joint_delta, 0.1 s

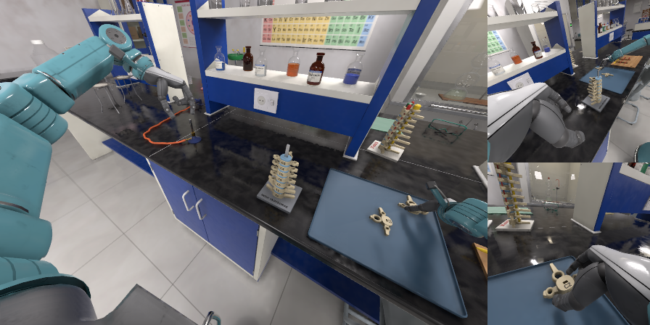R joints 84 42 -108 58 43 -34 122, 695 -401 30, 46 30 -84, 55 -83 0, 30, tips 15 15 125, 15 77 125, 6 44 74. L joints 110 62 -87 56 130 -91 -24, 500 403 324, -27 -39 -88, -82 57 0, 29, tips 15 -17 125, 15 -77 126, 6 -43 74. Torso joints 361. Base. Head 23 40. Camera 129 34 527, 71 30 -64, 40 -92 0

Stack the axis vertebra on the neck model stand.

R488491503483493508506498t500502500i499500500m500500500 L500500500500500500500501t500500500i500501500m500500500
